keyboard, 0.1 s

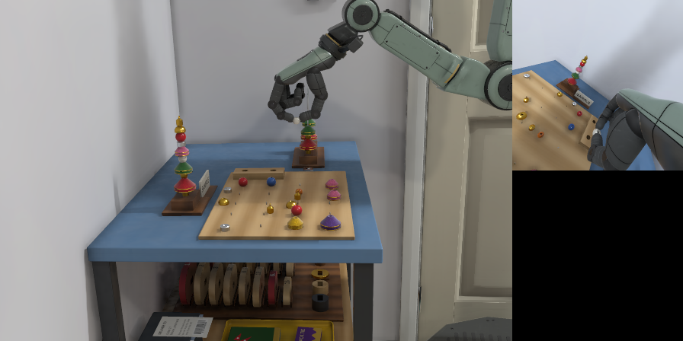R 74 255 1202, -7 100 0, -99 -7 10, 3, tips 22 40 129, 24 69 131, 8 54 77, -13 51 69. Base. Camera 1155, -1 29 96, 100 4 0

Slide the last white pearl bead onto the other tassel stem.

> d5 r8 w20 x2
